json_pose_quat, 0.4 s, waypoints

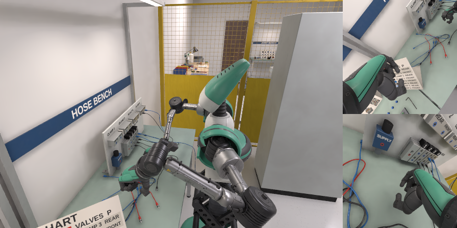R 437 -60 72, 12 1 -99, 85 -51 10, 10, tips 17 29 107, 18 65 108, 6 43 74, -10 41 66, -22 39 59. L 290 482 380, 0 0 -100, -91 42 0, 10, tips 17 -29 107, 18 -65 108, 6 -44 74, -10 -40 66, -21 -39 60. Base. Camera 77 950 886, 18 -90 -40, -98 -20 -1
{"right": {"position": [0.437, -0.060, 0.072], "rotation": [0.024, 0.868, 0.493, 0.056], "gripper": 0.010, "thumb": [0.017, 0.029, 0.107], "index": [0.018, 0.065, 0.108], "middle": [0.006, 0.043, 0.074], "ring": [-0.010, 0.041, 0.066], "little": [-0.022, 0.039, 0.059]}, "left": {"position": [0.290, 0.482, 0.380], "rotation": [0.000, 0.538, -0.843, 0.001], "gripper": 0.010, "thumb": [0.017, -0.029, 0.107], "index": [0.018, -0.065, 0.108], "middle": [0.006, -0.044, 0.074], "ring": [-0.010, -0.040, 0.066], "little": [-0.021, -0.039, 0.060]}, "base": [0.000, 0.000, 0.000]}

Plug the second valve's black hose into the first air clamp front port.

{"right": {"position": [0.376, 0.040, 0.062], "rotation": [-0.051, 0.735, 0.674, 0.046], "gripper": 0.011, "thumb": [0.017, 0.029, 0.106], "index": [0.018, 0.066, 0.108], "middle": [0.006, 0.044, 0.073], "little": [-0.021, 0.039, 0.058]}, "left": {"rotation": [-0.001, 0.538, -0.843, -0.002], "thumb": [0.017, -0.029, 0.106], "index": [0.017, -0.065, 0.108], "middle": [0.006, -0.044, 0.075], "little": [-0.021, -0.040, 0.059]}}
